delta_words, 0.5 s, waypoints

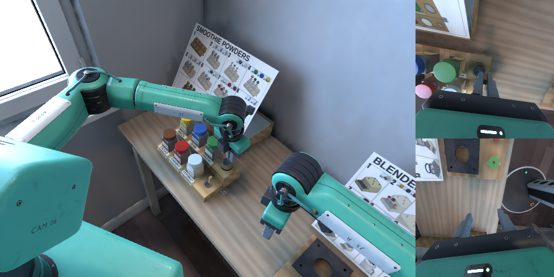R 174 623 275, 0 100 0, -58 0 -82, 59. L 91 683 524, 9 99 8, 64 0 -77, 8. Base. Camera 1624, 2 75 66, 100 -2 0

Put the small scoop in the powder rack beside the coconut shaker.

R right 0 cw 1 L down 3 close 2 B500500500
